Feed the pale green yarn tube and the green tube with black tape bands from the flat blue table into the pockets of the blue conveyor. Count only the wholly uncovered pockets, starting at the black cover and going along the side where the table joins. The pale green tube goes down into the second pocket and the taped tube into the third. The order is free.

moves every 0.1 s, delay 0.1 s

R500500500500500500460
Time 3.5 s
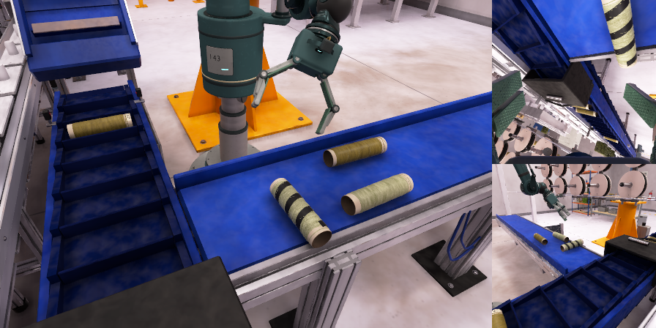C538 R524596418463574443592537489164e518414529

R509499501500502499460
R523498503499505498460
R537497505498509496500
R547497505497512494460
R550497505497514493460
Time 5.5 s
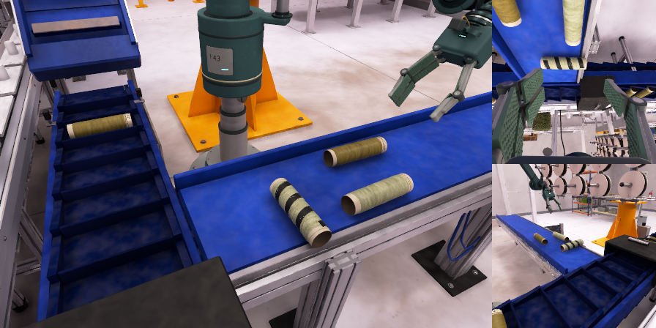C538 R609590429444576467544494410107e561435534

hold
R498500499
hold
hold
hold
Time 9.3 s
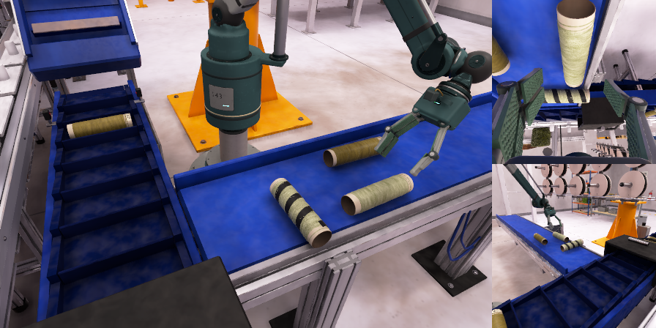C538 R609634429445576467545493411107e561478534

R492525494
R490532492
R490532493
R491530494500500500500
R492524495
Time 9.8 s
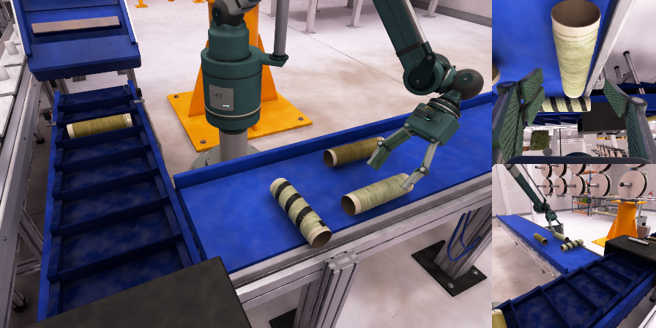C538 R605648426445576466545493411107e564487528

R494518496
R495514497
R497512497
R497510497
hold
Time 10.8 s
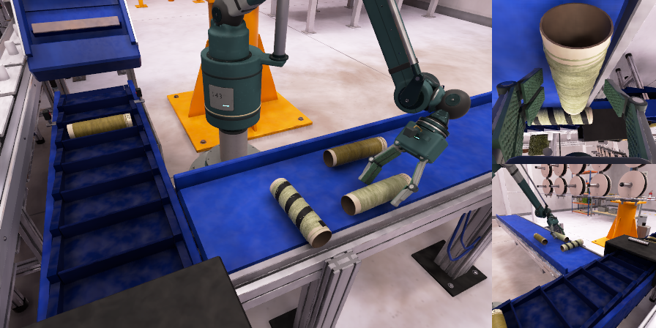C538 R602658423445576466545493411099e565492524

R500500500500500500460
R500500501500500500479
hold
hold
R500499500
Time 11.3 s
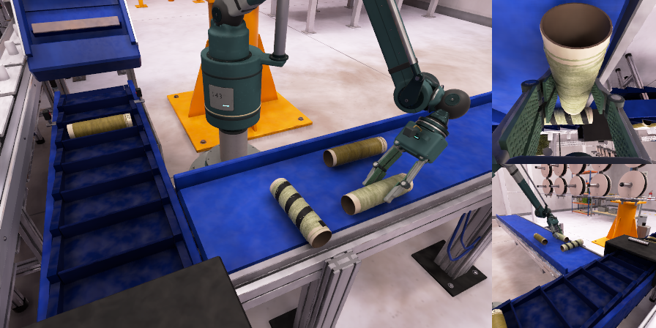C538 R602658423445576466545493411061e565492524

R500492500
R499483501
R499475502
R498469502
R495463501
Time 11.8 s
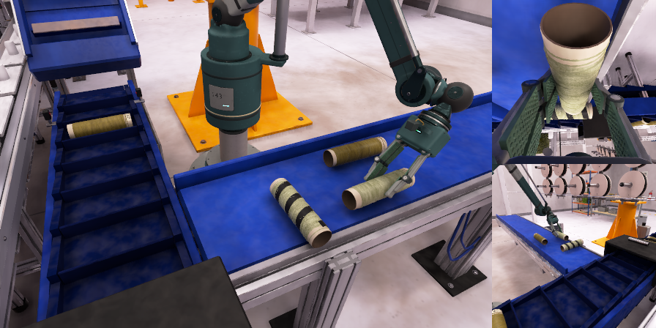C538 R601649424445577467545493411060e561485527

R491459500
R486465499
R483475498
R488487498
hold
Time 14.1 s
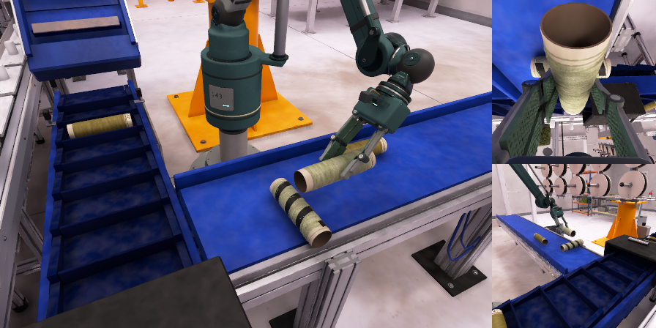C538 R557628414445577467544493411060e532463530

R446494488500500502500
R446495488
R446496487
R446495488500501501500
R446495487
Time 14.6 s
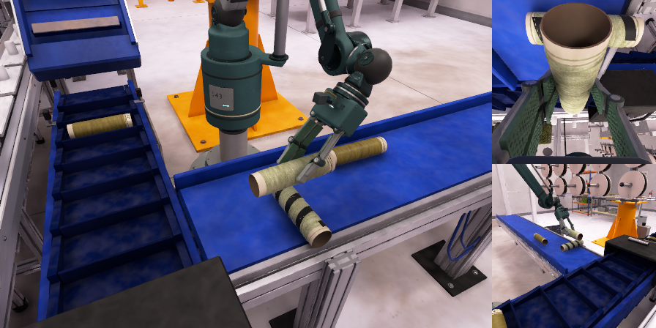C538 R526625407445577468544495410060e517459528

R446496487
R446496487
R446496488500501502500
R446497488
R446498487
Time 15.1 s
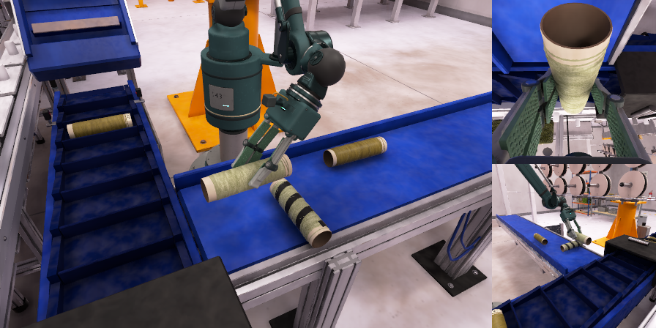C538 R497624400444577470543496410060e504457526

R445498487
R445498487
R446498487
R446499487500500502500
R446500488
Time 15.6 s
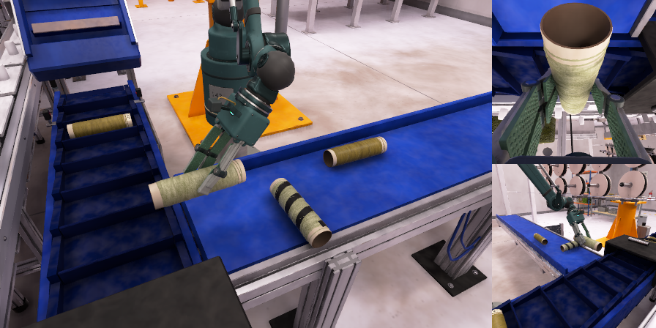C538 R467623393444577470543496410060e491457522

R445501487
R445501487499501501500
R446503487
R447507487
R449515487
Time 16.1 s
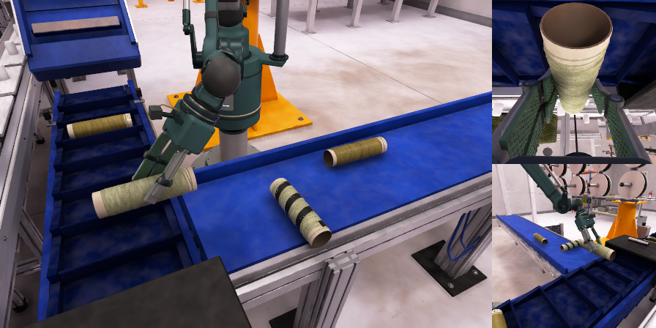C538 R440624386443577471542497409060e480459519

R453523489
R465534491
R479543494500500501500
R490542497
R498535499
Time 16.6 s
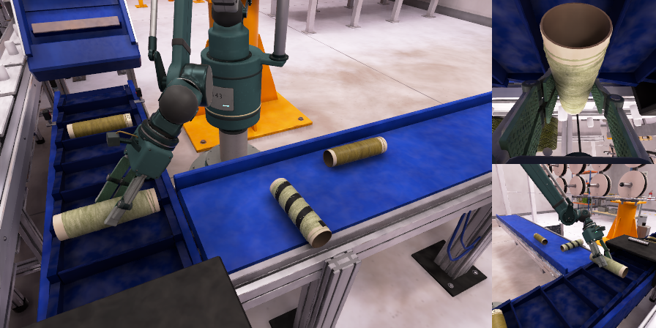C538 R417642381442576470542497410060e469472503

R501526500
R501519500
R501514500
R501512500
R500511500
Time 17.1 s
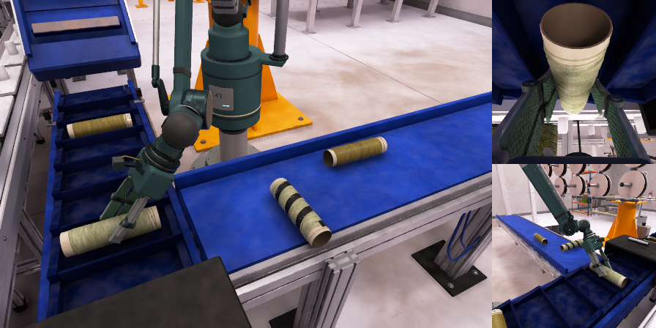C538 R417654381442576471542497409060e469479497

R500509500
R500505500
hold
hold
R500500500500500500521
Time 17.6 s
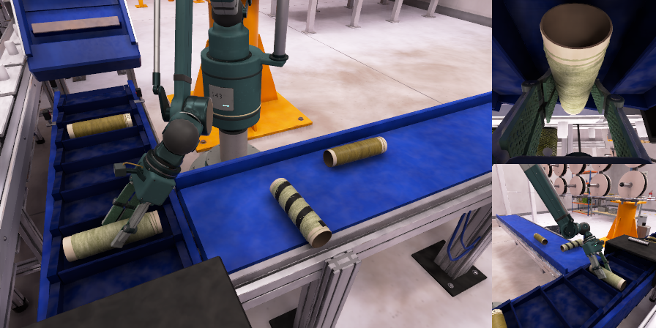C538 R417657381442576471542497409060e469481496

hold
hold
hold
hold
hold
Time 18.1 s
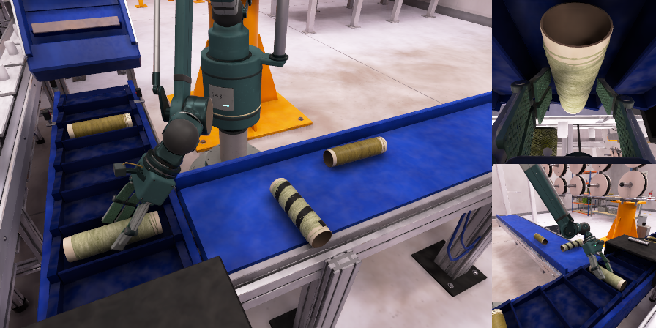C538 R417657381442576471542497409082e469481496

R501498500
R504491502
R507481504
R510472506
R513465507
R516459508496502498500
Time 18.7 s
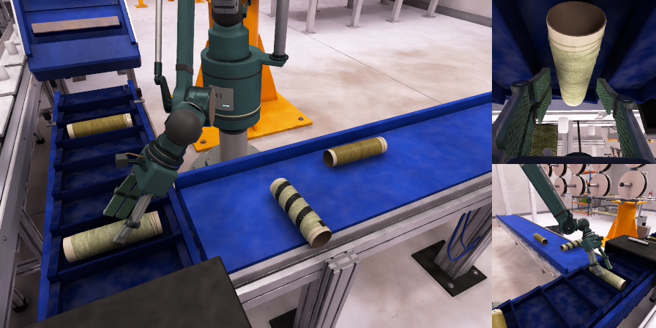C538 R420650382442576471542497409082e470475501

R520456509491504496525
R527458511487506493500
R534464513484508491500
R541473514481509488500
R546484515480509485500
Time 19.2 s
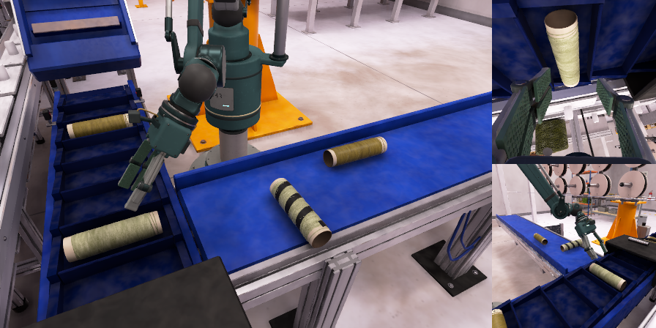C538 R436626389449576461530473408082e477455524

R547492515481510482500
R547497514482510480500
R546500513483510478500
R544501512485510477500
R543501512488509476500
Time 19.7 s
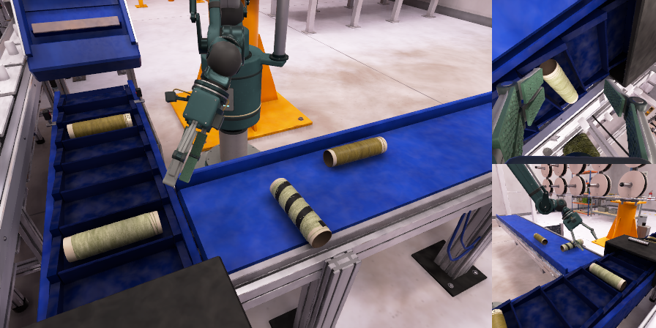C538 R459623396464575445500441419107e482449534

R543501512490509475500
R543500513491510473500
R544501513493509473500
R544501513495509473500
R544502513497509472500
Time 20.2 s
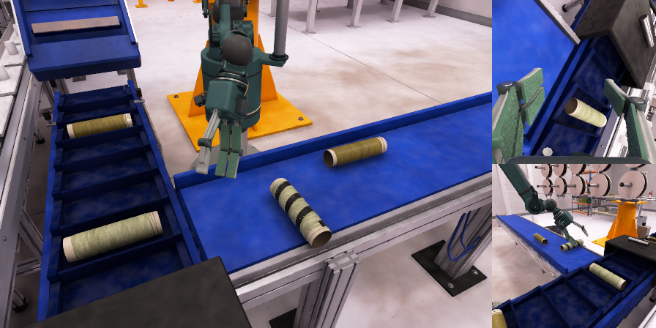C538 R485623404488575435451438438107e485445542

R546503513499509472500
R548503513501508472500
R550504513503508473500
R551507512505508474500
R552511511506507476500
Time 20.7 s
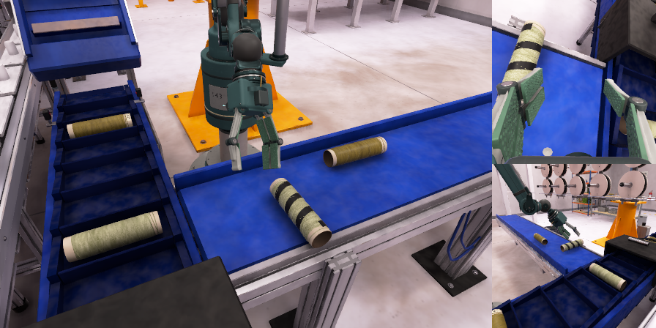C538 R511625412513575435417471452107e489445543

R548514509506505480500
R538519504505503486500
R526521498504501491500
R514514497503500495500
R504505499
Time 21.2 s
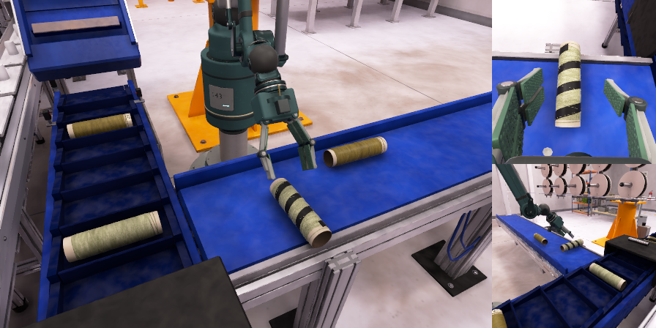C538 R530633414526574438409497459107e494449535

hold
hold
R502512496
R505525491
R507533487
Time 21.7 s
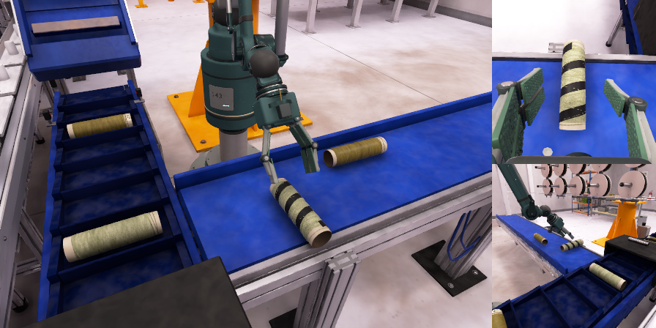C538 R532638413527575439409499458107e496454527

R506533488
R505530488501500500500
R504524491
R503518493
R502514495
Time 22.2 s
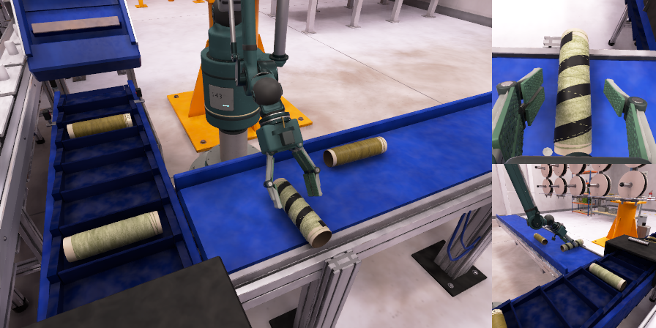C538 R535652407528574439409500458107e500465514

R502511496
R502510496
hold
hold
R500499501500500500460
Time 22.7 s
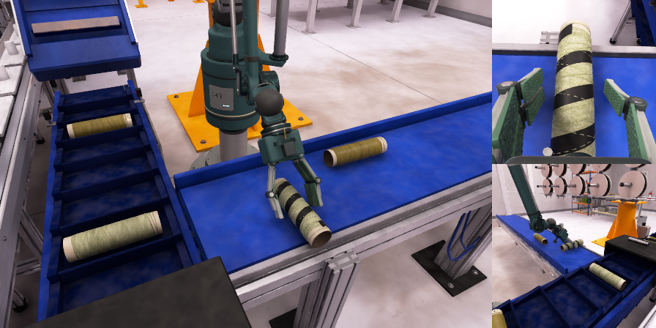C538 R536659405528574439409500458107e501470509

R500501500500500500460
R500500500500500500460
hold
R500500500500500500460
R500500500500500500460
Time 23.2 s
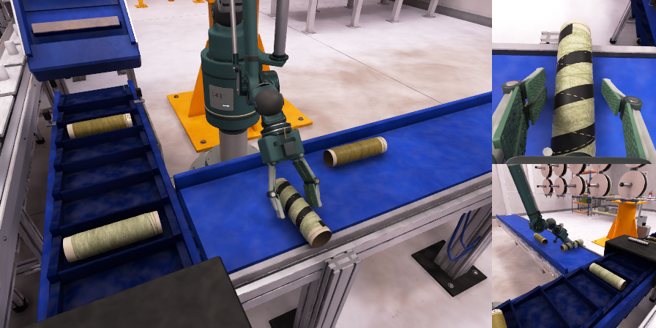C538 R536658405528575439409500458088e501470509

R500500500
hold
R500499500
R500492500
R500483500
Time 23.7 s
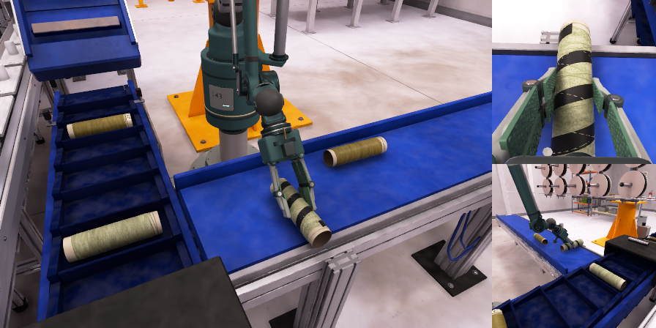C538 R536658405528575439409500458060e501469510

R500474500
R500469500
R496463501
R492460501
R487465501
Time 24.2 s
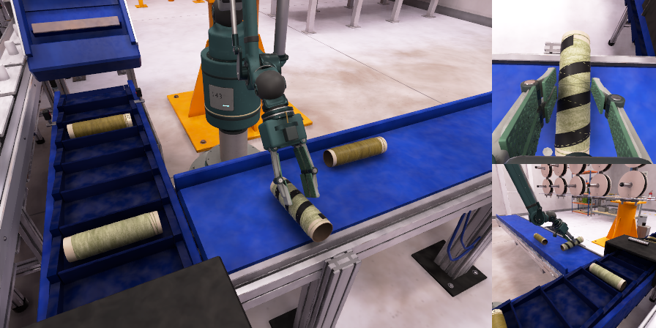C538 R535644405527576440409500458062e498458522

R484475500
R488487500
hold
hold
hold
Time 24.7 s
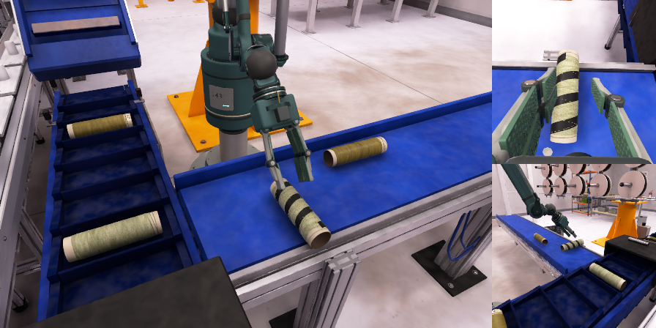C538 R529632405528574439409500458060e493451532

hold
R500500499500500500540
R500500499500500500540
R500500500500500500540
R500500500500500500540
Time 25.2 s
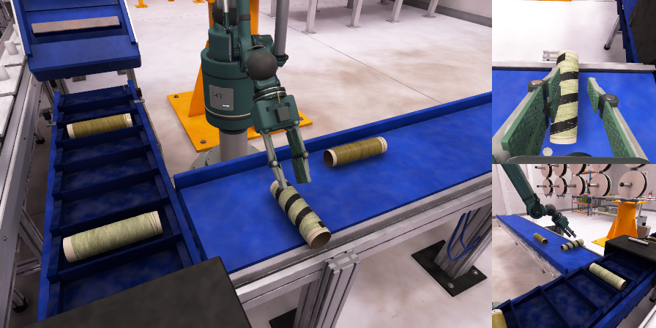C538 R530632405528574439409500458048e493451531

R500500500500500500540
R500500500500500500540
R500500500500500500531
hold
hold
